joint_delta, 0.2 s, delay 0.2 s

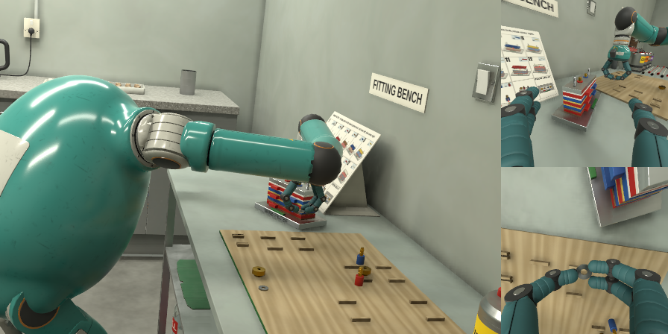R joints 89 74 -52 100 88 -95 70, 531 -281 76, 0 0 -100, 92 -40 0, 13, tips 0 -17 129, 12 13 131, -12 12 130. L joints 92 59 -77 80 9 39 157, 621 19 129, 18 -98 -9, -98 -18 0, 126, tips 0 75 145, 12 -74 147, -12 -74 147. Torso joints 366. Base. Camera -782 -1230 583, 73 64 -24, 67 -73 11

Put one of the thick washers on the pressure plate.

R528474499462499478491497t500501499i500499499m500499499 B500500500
